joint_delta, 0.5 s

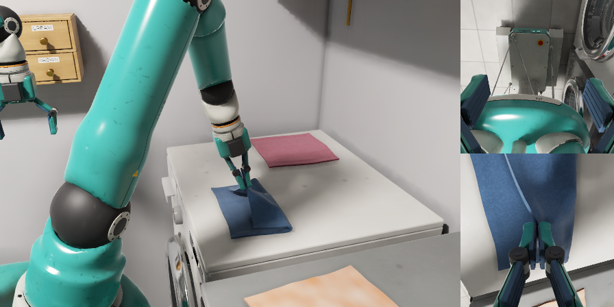R joints 39 5 123 -48 38 -2, 301 -503 75, -1 -26 -97, -3 -97 26, 2. L joints -39 36 87 -16 71 46, 437 -48 190, 0 0 -100, 0 -100 0, 96. Torso joints 531. Camera -460 -264 506, 88 -24 -41, -27 -96 -1

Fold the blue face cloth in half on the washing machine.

R477493524553502485498 L500501499500500500500
